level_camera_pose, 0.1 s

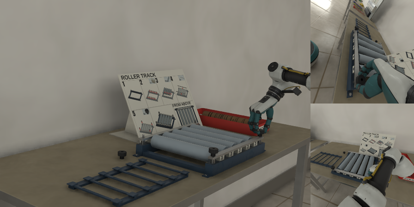R 437 440 1792, 0 100 0, -91 0 -42, 23, tips 15 27 124, 24 65 125, 6 66 125, -10 40 59, -21 40 53. Base. Camera 532, 1 19 98, 100 -5 0
R609610698500600500409500458023t500500500i500500500m500500500r500500500l500500500 B500500500

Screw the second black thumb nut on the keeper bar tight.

R610610698500600500403500475008t503528489i497484494m500486494r500501499l500501498
